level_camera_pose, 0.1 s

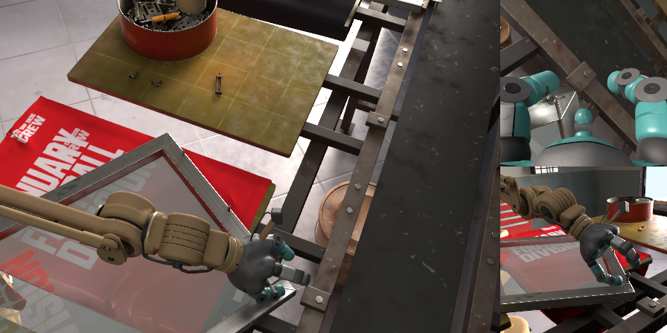R 120 917 420, 82 58 1, 2 -1 -100, 55, tips 0 -40 120, 34 20 120, -30 18 120. Camera 1001, 5 81 58, 100 -6 0
R530729355582558501502499400055t500500500i500500500m500500500

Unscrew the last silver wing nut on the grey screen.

R529729356582557492494493400044t500508500i493496500m505497500
